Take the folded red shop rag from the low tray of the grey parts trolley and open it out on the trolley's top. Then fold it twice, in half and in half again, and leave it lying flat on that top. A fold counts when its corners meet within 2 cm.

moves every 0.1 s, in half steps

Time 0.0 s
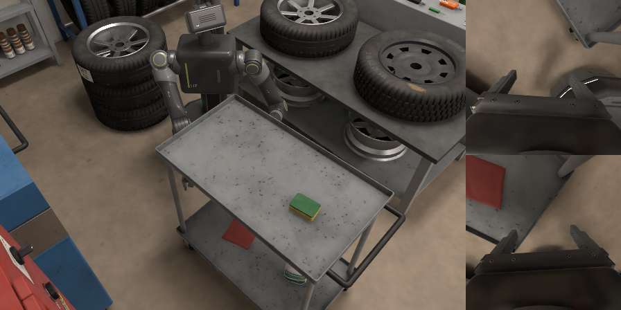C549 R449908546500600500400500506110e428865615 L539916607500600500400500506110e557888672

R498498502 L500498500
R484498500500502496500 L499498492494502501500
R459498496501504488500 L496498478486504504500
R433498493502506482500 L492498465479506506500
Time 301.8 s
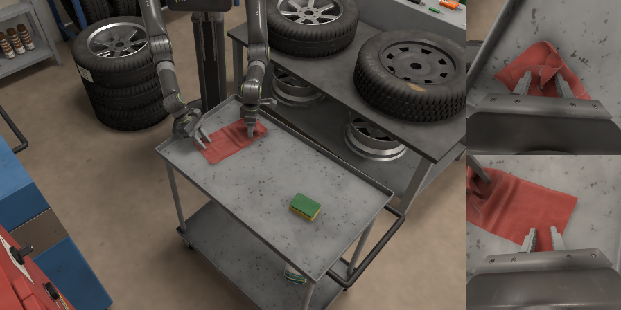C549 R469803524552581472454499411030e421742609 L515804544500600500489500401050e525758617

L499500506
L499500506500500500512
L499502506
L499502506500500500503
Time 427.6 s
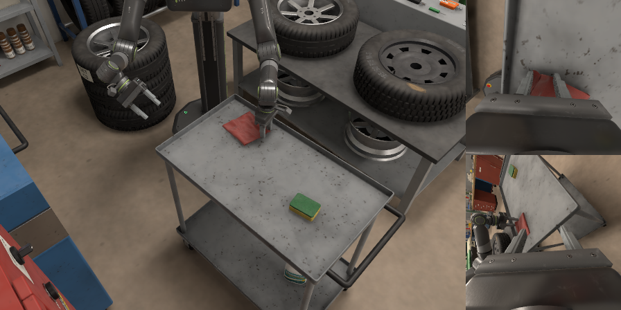C549 R419766536571562466430568478070e379756625 L530804542500600500446500416041e535755615

L505504506500504498500
L505506506500504500511
L505504506500504500500
L505504506500504500500
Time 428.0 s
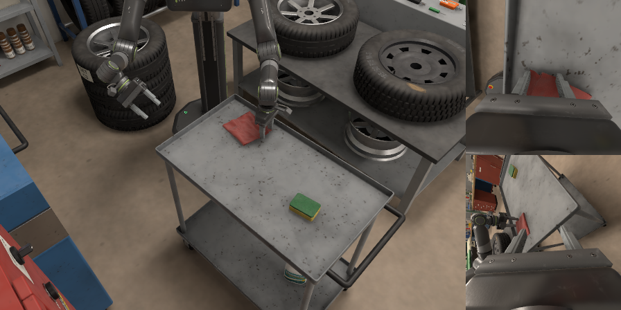C549 R419766536571562466430568478070e379756625 L530804542500600500443500418052e536756615

L507504505500504500500
hold
L503504506
hold
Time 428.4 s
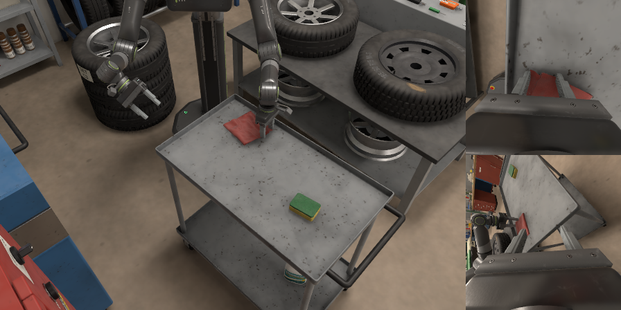C549 R419766536571562466430568478070e379756625 L531804542500600500442500419052e536756616

hold
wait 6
L500494504
L500484504
L500470500500502500500
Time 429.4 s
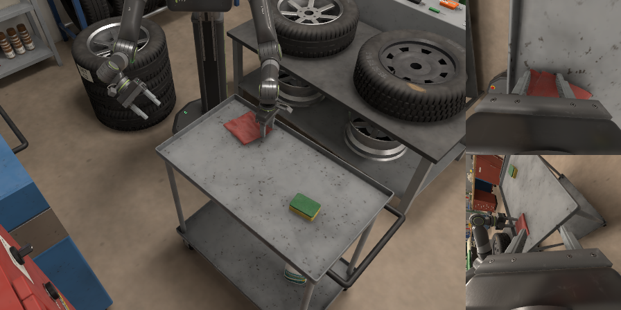C549 R420766536571562466430568478070e379756625 L531803543500600500442500419052e536756616

L494462497
L472472487500506500500
L449486475500512500500
L438494469500516500500
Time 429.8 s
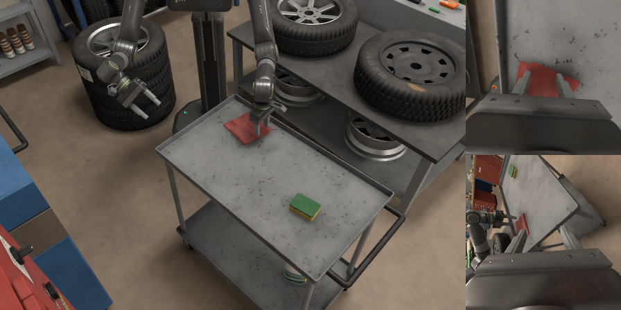C549 R420766536571562466430568478070e379756625 L523797539500600500437500423052e532754612

L438496467500516500500
L438498469500516500500
L438496471500516500500
L440496470500516500500
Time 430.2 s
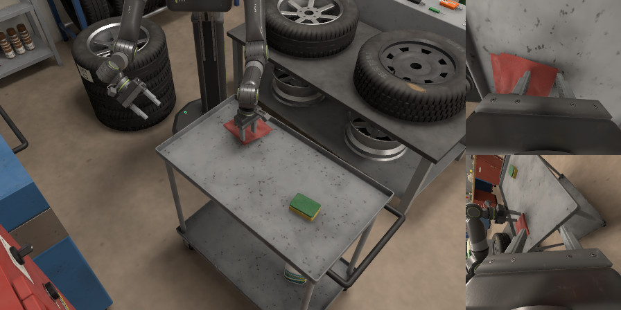C549 R419766536571562466430568478070e379756625 L509797531500600501427501431052e522748604

L442496470498514500500
L451496475498512500500
L462496482500510500500
L481498492
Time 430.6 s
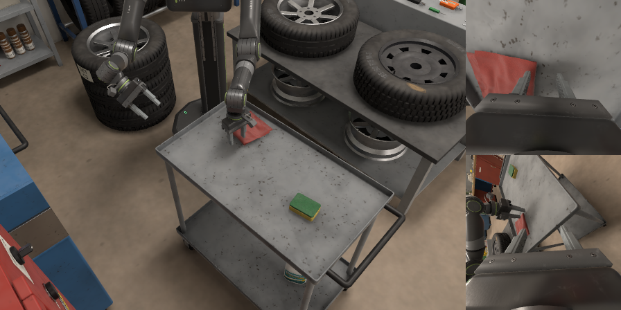C549 R419766536571562466430568478070e379756625 L500797526500600501422501438052e513740598

L494498501
hold
hold
hold
hold
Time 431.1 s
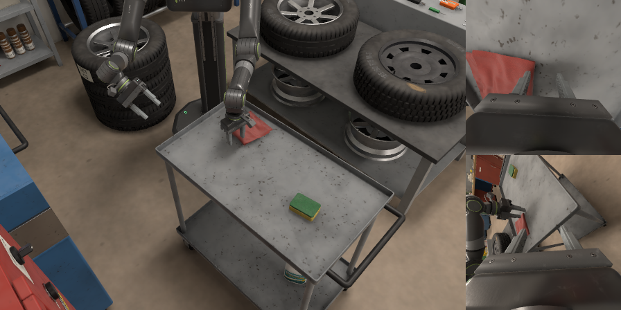C549 R419766536571562466430568478070e379756625 L499797525500600501422501438052e513739598

L502506504
L502516504
L500520502
L498518502
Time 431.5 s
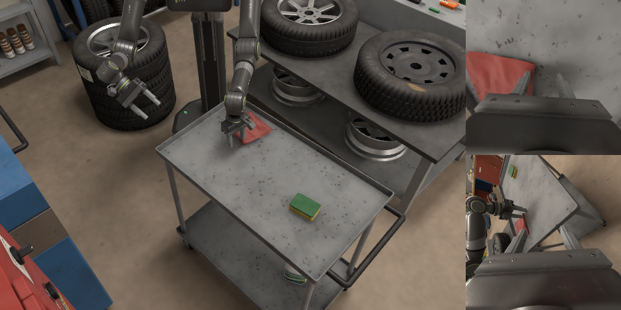C549 R419766536571562466430568478070e379756625 L499800525500600501422501438052e512739597

L500512502
L500508504
L503504508
L507500509
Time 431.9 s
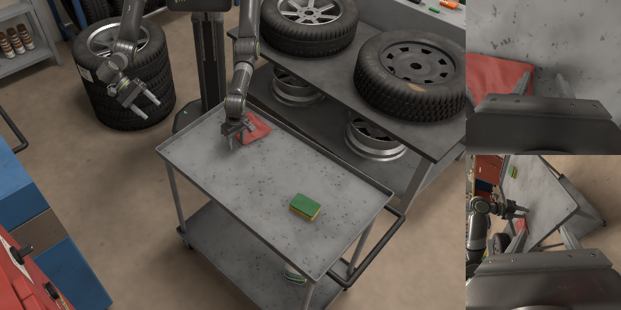C549 R419766536571562466430568478070e379756625 L499803525500600501422501438052e512738597

L509498509
L507496509
L507498509
L507498507
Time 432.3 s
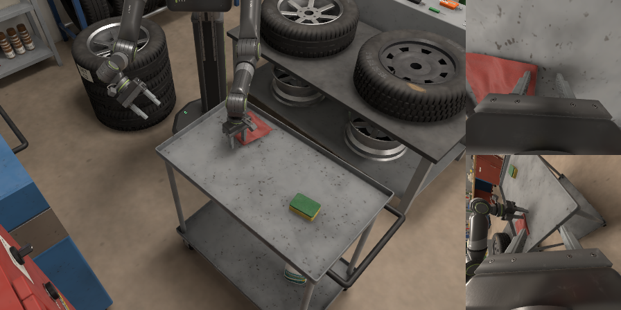C549 R419766536571562466430568478070e379756625 L500803526500600501422501438052e513741599

L505498508
hold
hold
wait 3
L500496504
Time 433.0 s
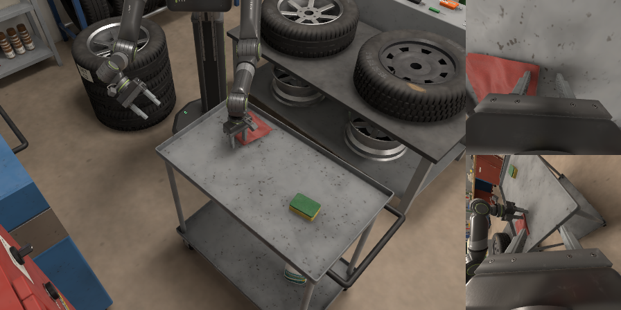C549 R419766536571562466430568478070e379756625 L501803527500600501422501438052e514741599

hold
hold
hold
L500488504
L501478506
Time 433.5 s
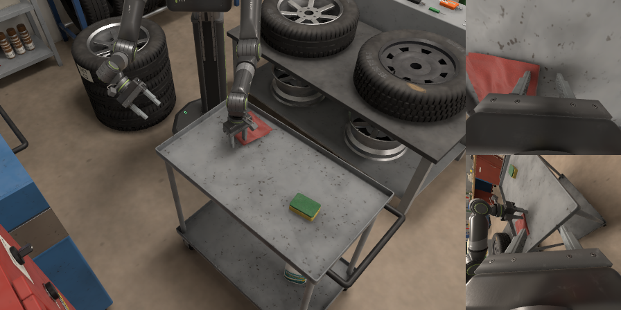C549 R419766536571562466430568478070e379756625 L501802527500600501422501438052e514741599

L505470508
L513466511498500502490
L533478523
L552494536498500502482
